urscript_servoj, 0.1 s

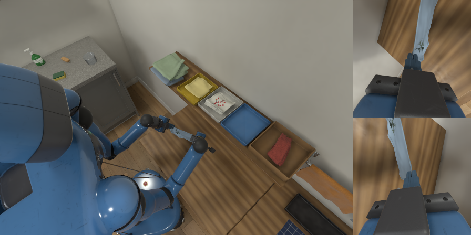R joints -9 9 114 24 -95 -99, 536 -48 151, 35 47 -81, 79 31 53, 2. L joints -15 -8 134 -3 -89 -60, 465 124 151, 58 -11 -81, -79 -31 -53, 2. Torso joints 658. Base. Camera 205 -392 1138, 28 47 -84, 78 -62 -9
servoj([-0.1648, 0.1630, 1.9821, 0.4205, -1.6503, -1.7303]) # right
rq_move(250) # right
servoj([-0.2594, -0.1456, 2.3332, -0.0449, -1.5587, -1.0452]) # left
rq_move(249) # left
set_torso([0.658])
set_base([0.000, 0.000, 0.0000])

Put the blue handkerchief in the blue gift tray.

servoj([-0.1660, 0.1608, 1.9698, 0.4194, -1.6366, -1.7359]) # right
rq_move(255) # right
servoj([-0.2606, -0.1463, 2.3195, -0.0516, -1.5431, -1.0421]) # left
